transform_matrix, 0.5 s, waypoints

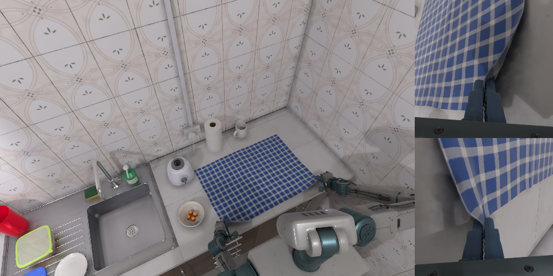R 422 -546 894, 72 -6 -69, 69 0 73, 2. L 423 73 897, 59 -57 -58, -71 0 -71, 2. Camera -10 277 2236, 60 -20 -77, -41 -91 -8
right matrix: 0.047 0.688 0.724 0.422 0.998 -0.002 -0.063 -0.546 -0.041 0.725 -0.687 0.894; gripper: 0.002
left matrix: -0.400 -0.705 0.586 0.423 -0.825 -0.003 -0.566 0.073 0.400 -0.709 -0.580 0.897; gripper: 0.002

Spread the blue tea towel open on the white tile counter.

right matrix: 0.135 0.778 0.613 0.462 0.976 0.003 -0.218 -0.547 -0.171 0.628 -0.759 0.944; gripper: 0.003
left matrix: -0.408 -0.740 0.535 0.463 -0.798 0.004 -0.603 0.073 0.444 -0.673 -0.592 0.945; gripper: 0.000
